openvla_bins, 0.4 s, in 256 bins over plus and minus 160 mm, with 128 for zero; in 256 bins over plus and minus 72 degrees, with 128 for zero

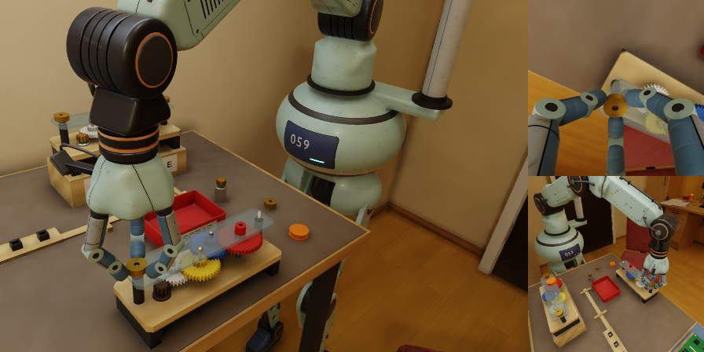R -155 105 506, -10 87 48, 73 -26 63, 25, tips 0 -20 147, 17 10 147, -18 10 146. Base. Camera 452, 10 -87 -48

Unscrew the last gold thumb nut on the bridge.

128 128 128 120 200 168 53 128 127 128 129 128 128 128 128 128 128 128 128
